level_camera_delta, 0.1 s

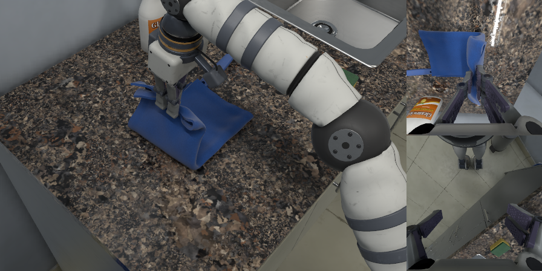R 486 490 366, 0 100 0, -100 0 -5, 120. L -27 542 498, -10 99 9, -62 1 -78, 8. Camera 1578, 4 79 62, 100 -5 0

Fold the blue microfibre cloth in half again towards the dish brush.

R500500500500500500500 L532517541499500503499
